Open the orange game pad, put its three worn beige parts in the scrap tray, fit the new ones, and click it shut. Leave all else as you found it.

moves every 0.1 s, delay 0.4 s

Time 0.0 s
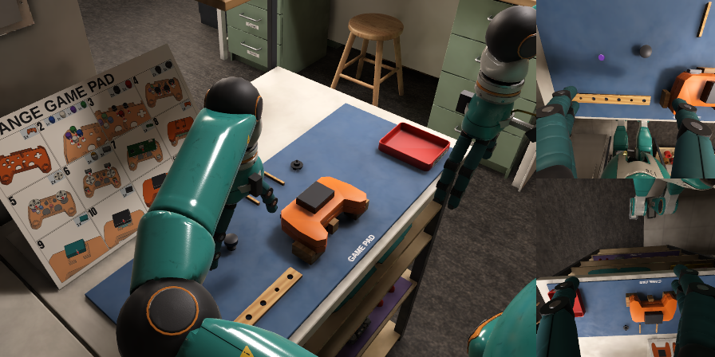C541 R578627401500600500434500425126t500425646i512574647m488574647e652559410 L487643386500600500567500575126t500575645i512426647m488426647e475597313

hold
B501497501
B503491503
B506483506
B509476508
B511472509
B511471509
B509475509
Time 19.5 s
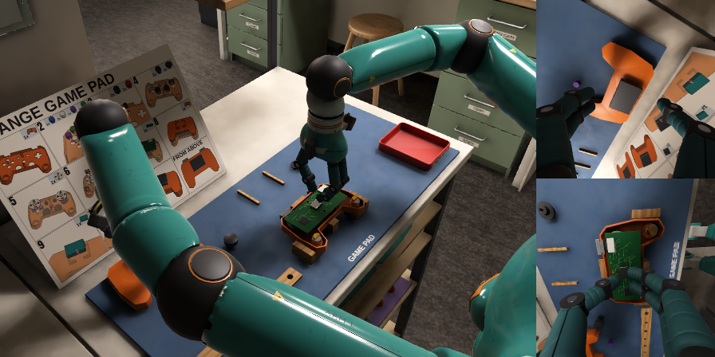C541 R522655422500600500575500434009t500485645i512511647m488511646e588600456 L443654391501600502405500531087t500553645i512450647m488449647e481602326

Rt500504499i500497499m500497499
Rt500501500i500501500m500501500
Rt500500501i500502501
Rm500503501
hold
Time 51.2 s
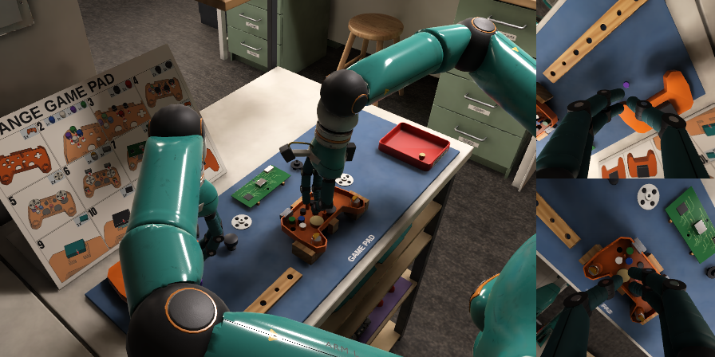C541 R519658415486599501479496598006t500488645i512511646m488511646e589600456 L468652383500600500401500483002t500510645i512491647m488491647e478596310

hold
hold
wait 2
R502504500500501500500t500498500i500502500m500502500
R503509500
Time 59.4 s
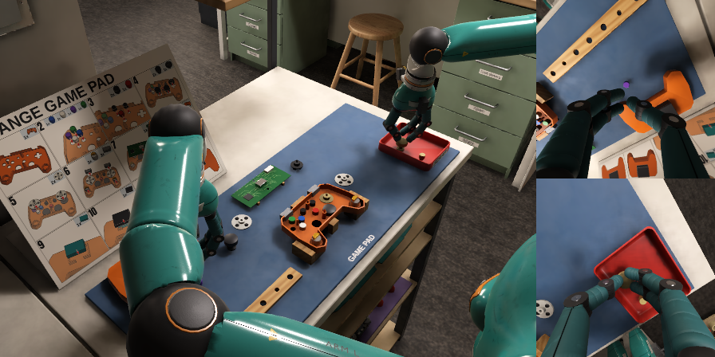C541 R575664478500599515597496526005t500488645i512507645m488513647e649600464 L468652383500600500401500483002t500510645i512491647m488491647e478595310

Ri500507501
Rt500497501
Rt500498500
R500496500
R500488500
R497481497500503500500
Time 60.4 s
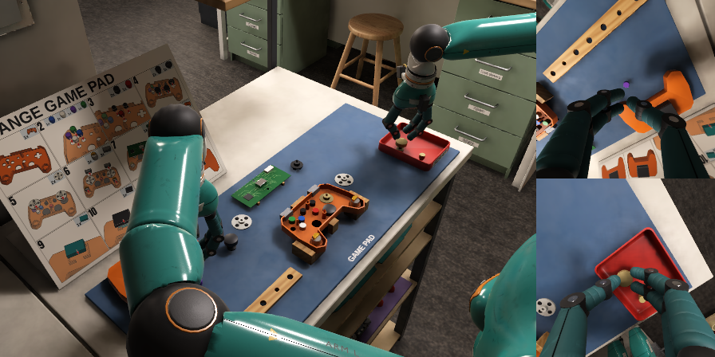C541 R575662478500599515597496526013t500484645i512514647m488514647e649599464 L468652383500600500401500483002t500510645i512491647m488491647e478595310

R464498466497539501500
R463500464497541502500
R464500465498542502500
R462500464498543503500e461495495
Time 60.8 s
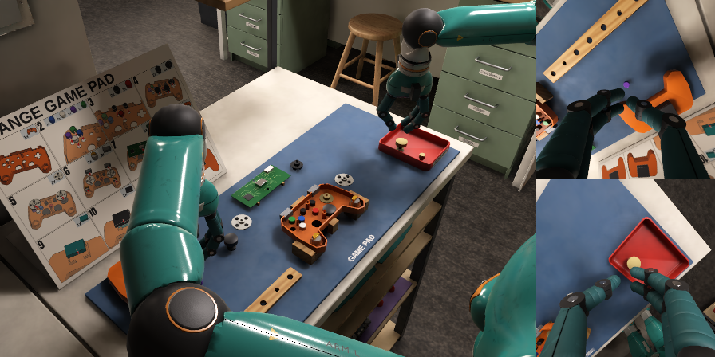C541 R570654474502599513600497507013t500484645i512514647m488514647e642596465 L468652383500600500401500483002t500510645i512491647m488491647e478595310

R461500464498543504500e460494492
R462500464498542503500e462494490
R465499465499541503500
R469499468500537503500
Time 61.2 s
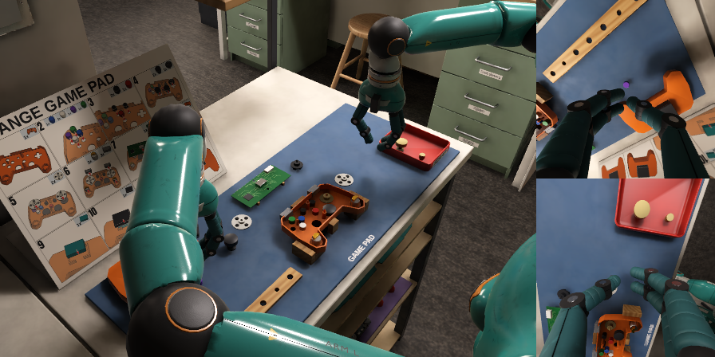C541 R553654457507600506583498445013t500484645i512514647m488514647e623595465 L468652383500600500401500483002t500510645i512491647m488491647e478595310

R474501473500531503500
R482507481500522503500
R491513489500513502500
R497515495500506501500
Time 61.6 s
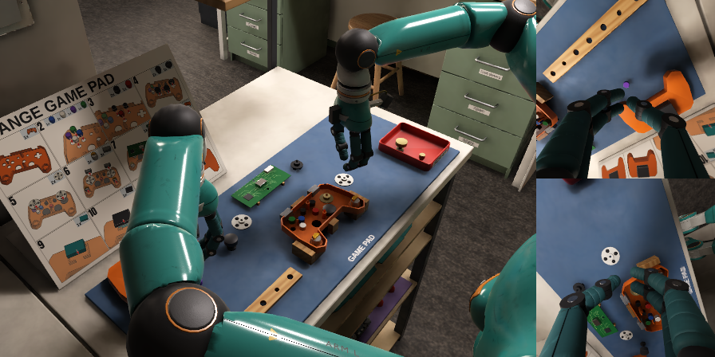C541 R536653441504600500535499406013t500484645i512514647m488514647e606593461 L468652383500600499401500483002t500510645i512491647m488491647e478595310

R499513498
R500508499
R501504500
hold
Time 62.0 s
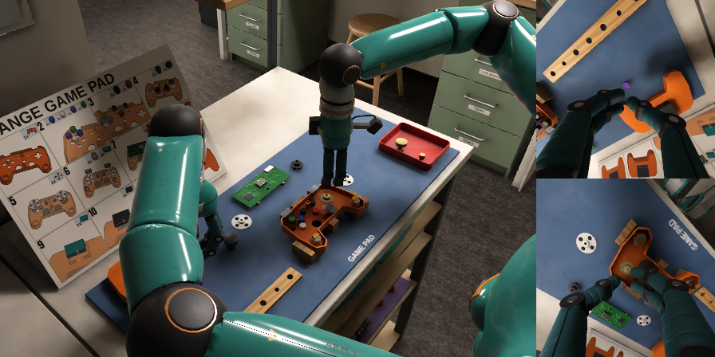C541 R528656432501600500501500400013t500484645i512514647m488514647e598593458 L468652383500600500401500483002t500510645i512491647m488491647e478595310

hold
hold
hold
hold
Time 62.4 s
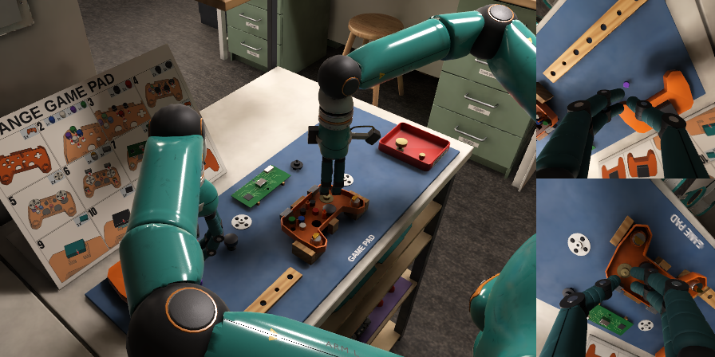C541 R527660432500600500499500400013t500484645i512514647m488514647e597594458 L468652383500600500401500483002t500510645i512491647m488491647e478595310

hold
R499505501t500498500i500502500m500503500
R499511501
R500514501i500502500
R501513501m500501500
R500509500
R499506500
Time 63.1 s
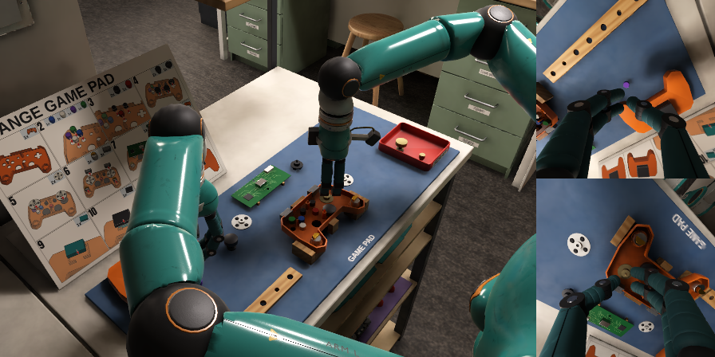C541 R527662432500600500499500400014t500483645i512515647m488515647e597595459 L468652383500600500401500483002t500510645i512491647m488491647e478595310

hold
hold
hold
hold
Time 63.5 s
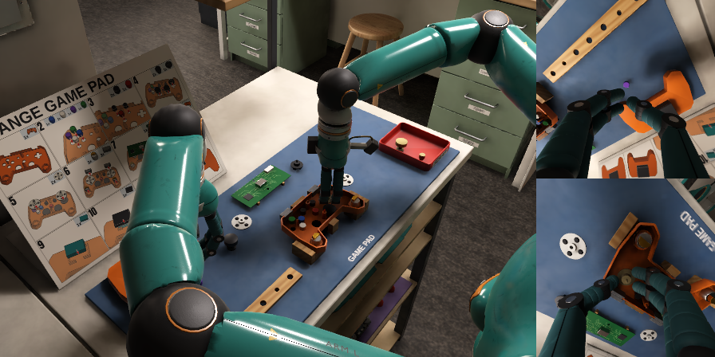C541 R527666432500600500499500400017t500482645i512516647m488517647e597597459 L468652383500600500401500483002t500510645i512491647m488491647e478595310

hold
Rt500499501
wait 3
Rt500505500i500495500m500495500
hold
Ri500495500m500495500
Rt500504499i500498499m500497499
Rt500504498i500497498m500497498
hold
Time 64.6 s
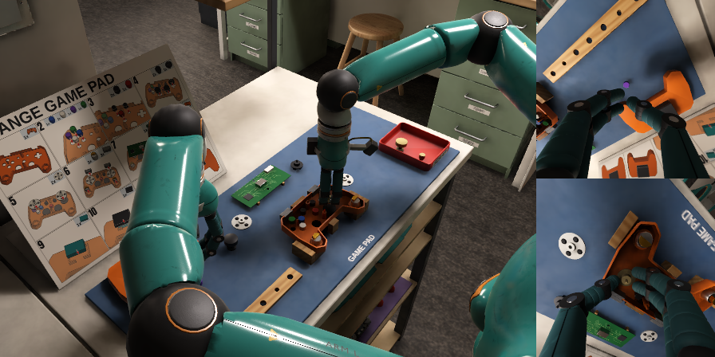C541 R527667432500600500499500400015t500483646i512516647m488516647e596597459 L468652383500600500401500483002t500510645i512491647m488491647e478595310

Rt500504498
hold
hold
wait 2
R500496500
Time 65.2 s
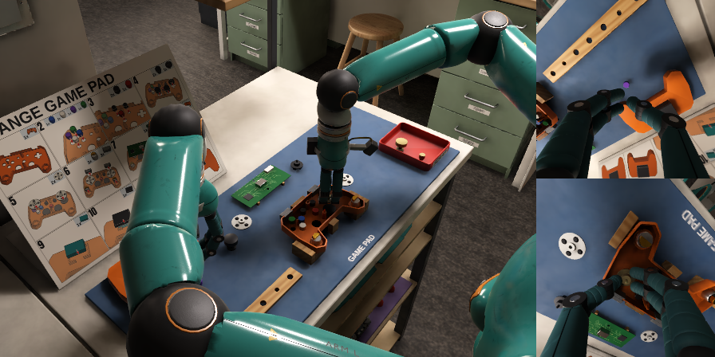C541 R527667432500600500499500400010t500487645i512514646m488514646e596598459 L468652383500600500401500483002t500510645i512491647m488491647e478595310

R500491499
R500483499
R501477501
R506474507500499500500
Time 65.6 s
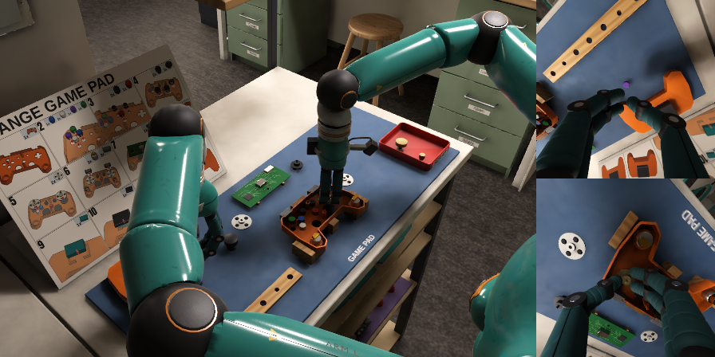C541 R527667432500600500499500400010t500487645i512514646m488514646e596598459 L468652383500600500401500483002t500510645i512491647m488491647e478595310

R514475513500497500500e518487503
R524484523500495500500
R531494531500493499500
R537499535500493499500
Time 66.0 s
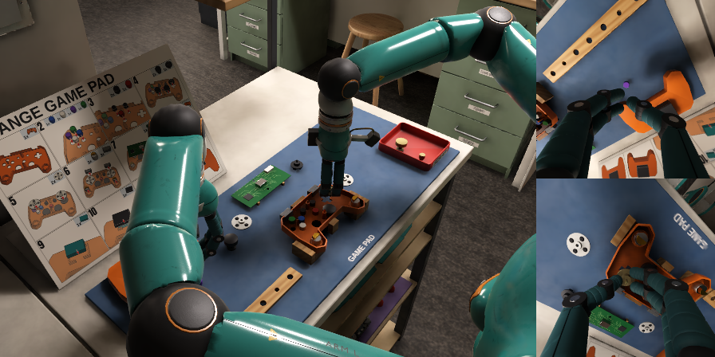C541 R528660432500600500499500400009t500487645i512513646m488514646e597595459 L468652383500600500401500483002t500510645i512491647m488491647e478595310

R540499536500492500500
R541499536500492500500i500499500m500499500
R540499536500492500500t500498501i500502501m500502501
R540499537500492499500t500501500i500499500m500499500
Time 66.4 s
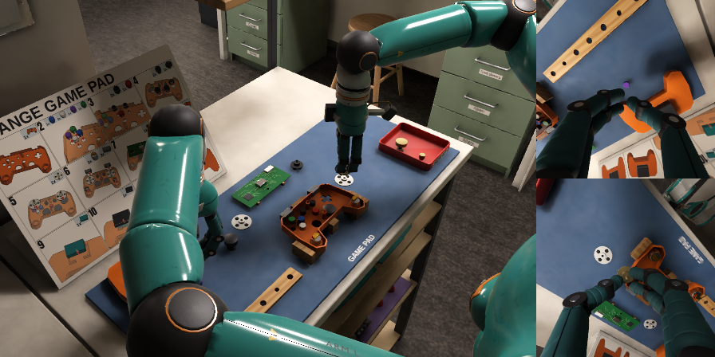C541 R537653442500600500506500400006t500489644i512512646m488512646e609592462 L468652383500600500401500483002t500510645i512491647m488491647e478595310

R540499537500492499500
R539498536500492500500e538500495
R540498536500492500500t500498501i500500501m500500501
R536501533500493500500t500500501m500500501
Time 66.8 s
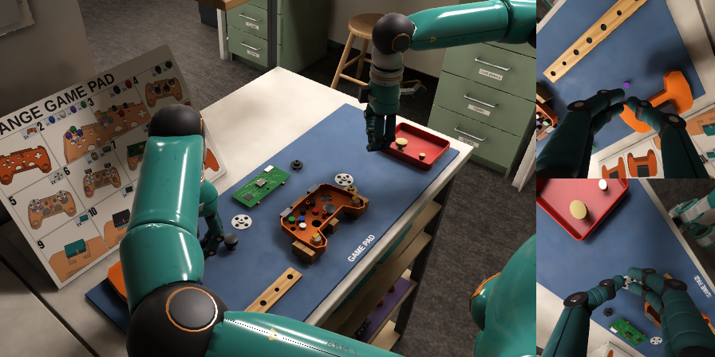C541 R555652457500600500518500402004t500490644i512511645m488511645e630594465 L468652383500600500401500483002t500510645i512491647m488491647e478595310

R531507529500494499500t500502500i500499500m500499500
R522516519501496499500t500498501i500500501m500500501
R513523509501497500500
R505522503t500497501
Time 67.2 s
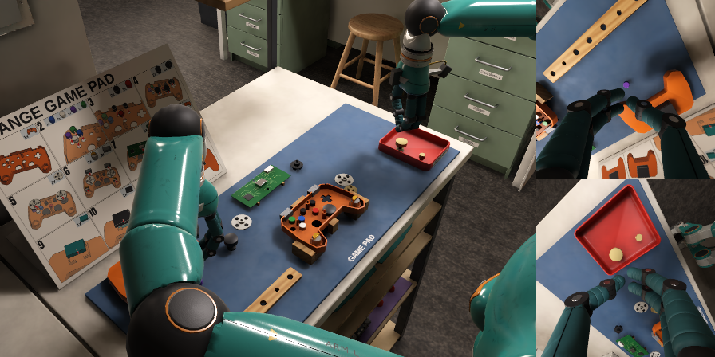C541 R573652473500600500530500405003t500490644i512510646m488511646e647595463 L468652383500600500401500483002t500510645i512491647m488491647e478596310

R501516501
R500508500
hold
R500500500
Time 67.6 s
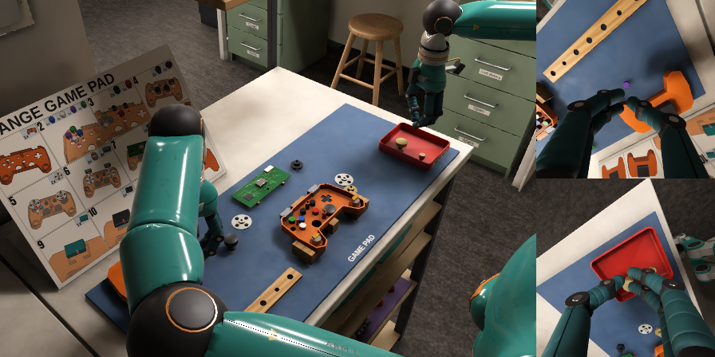C541 R583658482500600500537500407004t500489645i512511647m488511647e655598462 L468652383500600500401500483002t500510645i512491647m488491647e478595310

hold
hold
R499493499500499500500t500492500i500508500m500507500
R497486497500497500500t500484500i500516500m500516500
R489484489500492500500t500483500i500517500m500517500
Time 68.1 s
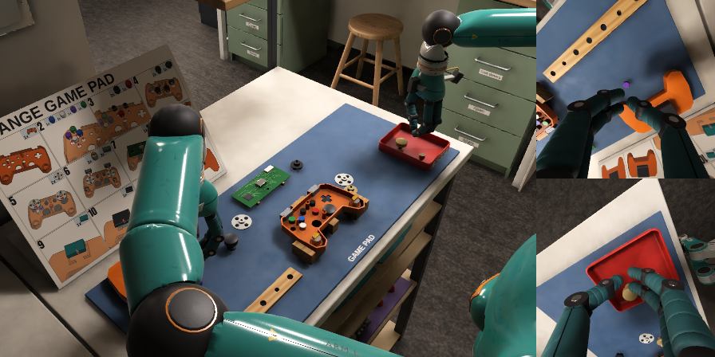C541 R583662482500600500537500407006t500488646i512511647m488511647e655599462 L468652383500600500401500483002t500510645i512491647m488491647e478595310

R481487480500486499500
R472493470500479499500i500506499
R465498463500473500500m500503499e470495506
R461501462500471500500e464493505
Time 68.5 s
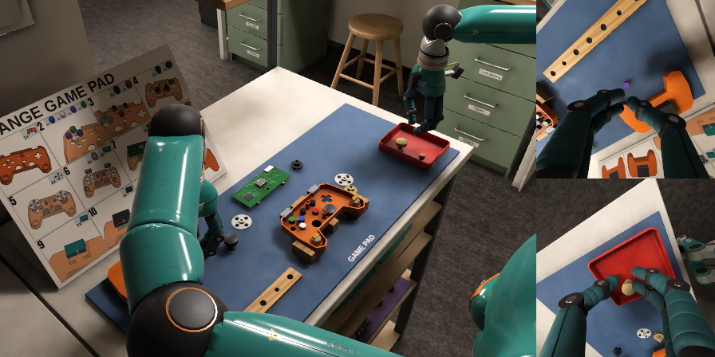C541 R582658481500600500540500409024t500478646i512520647m488519647e655598462 L468652383500600500401500483002t500510645i512491647m488491647e478595310

R459502463499471500500i500501500
R459504463499471500500
R461504462500471501500
R464502464500472501500
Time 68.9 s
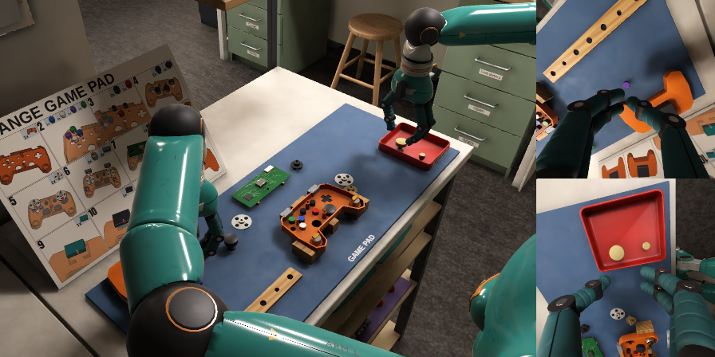C541 R569656467500600501569500428041t500470646i512528646m488529647e645597464 L468652383500600500401500483002t500510645i512491647m488491647e478595310

R468500469500475500500
R476505477500482500500
R484511484499488500500
R493513492499494500500
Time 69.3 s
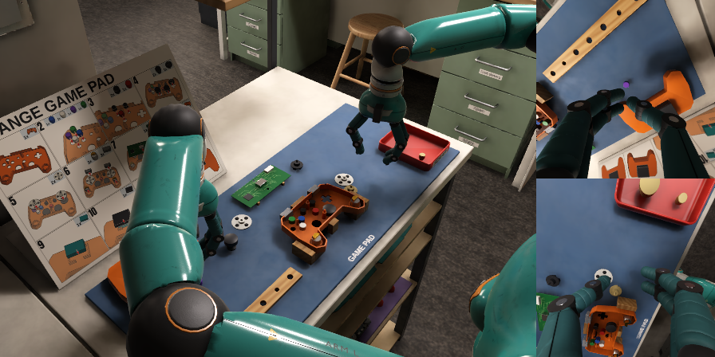C541 R551657451500600501593500464042t500470646i512529646m488529646e627596466 L468652383500600500401500483002t500510645i512491647m488491647e478596310

R499511498
R501506500500500501500
hold
hold
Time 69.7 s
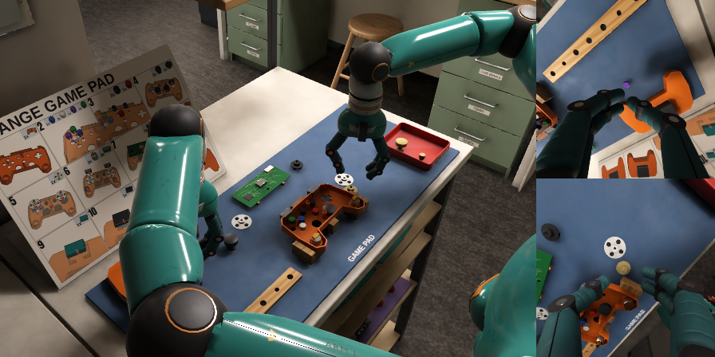C541 R542660442501600500599499489042t500470646i512529646m488529646e613597465 L468652383500600500401500483002t500510645i512491647m488491647e478596310

hold
hold
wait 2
R499503501500501500500t500509500i500492500m500492500e499497499
R498506501500502500500t500512500i500488500m500489500
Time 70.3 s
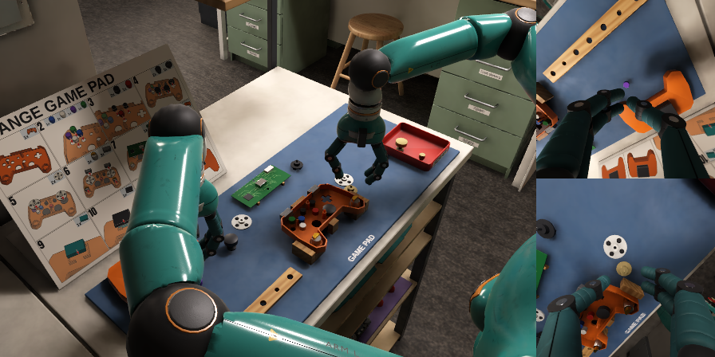C541 R542663442500600500599500489042t500470646i512529646m488529646e613599465 L468652383500600500401500483002t500510645i512491647m488491647e478596310

R498506501500503500500m500489500
R499505501t500507498i500495499m500495499
Rt500502500i500498500m500498500
Rt500507498i500495499m500496499
Rt500513495i500490497m500490497
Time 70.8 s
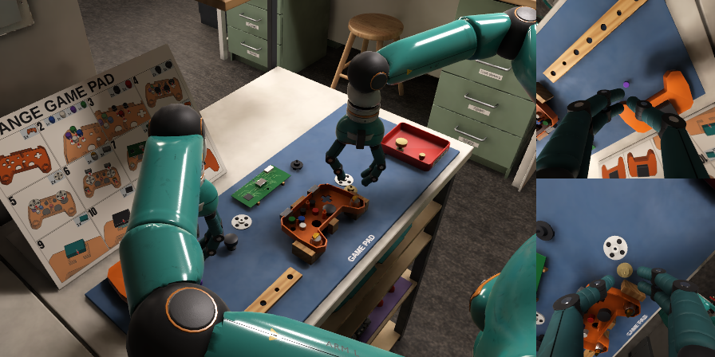C541 R542664442500600500599500487026t500478646i512521647m488522646e613598465 L468652383500600500401500483002t500510645i512491647m488491647e478595310

Rt500502500i500499500m500499500
Rt500495502i500503501m500501501
Ri500505502
hold
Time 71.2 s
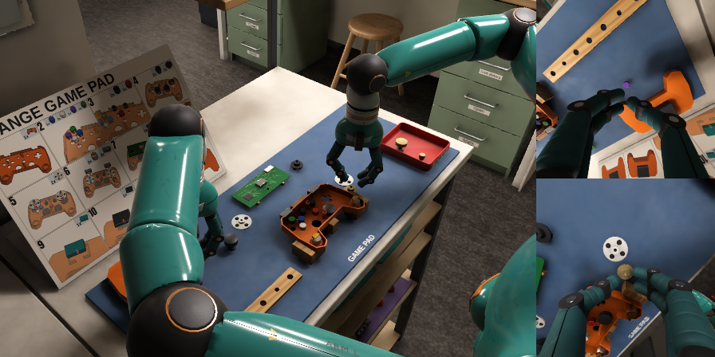C541 R541665442500600500599500486015t500485645i512516646m488517646e612599465 L468652383500600500401500483002t500510645i512491647m488491647e478595310

hold
hold
hold
hold
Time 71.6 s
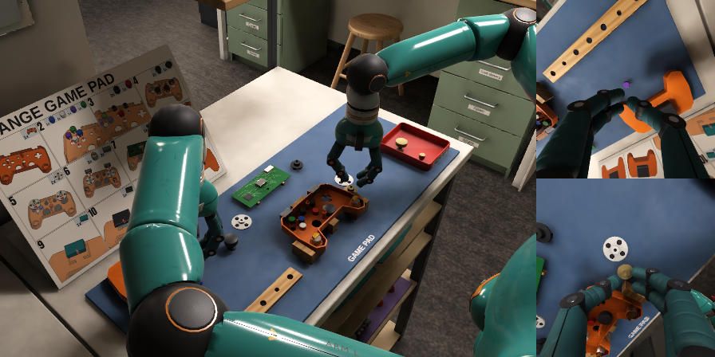C541 R541665442500600500599500486016t500483645i512516646m488516646e612599465 L468652383500600500401500483002t500510645i512491647m488491647e478595310

R500505499
R500510499
R500511499
R500510500
R500508500
R500506499
hold
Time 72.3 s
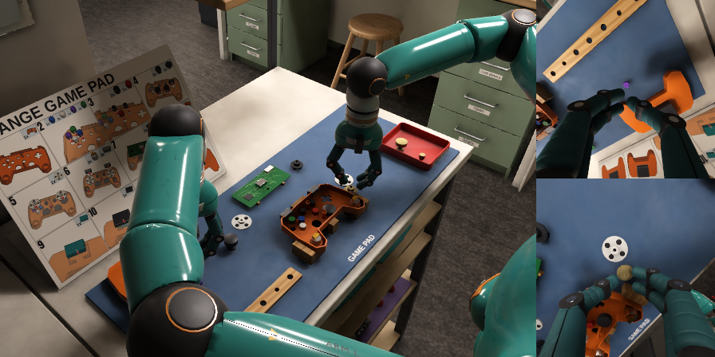C541 R541667442500600500599500486017t500482646i512517646m488516646e612599465 L468652383500600500401500483002t500510645i512491647m488491647e478595310

R500501500
hold
hold
Rt500505500i500495500m500496500
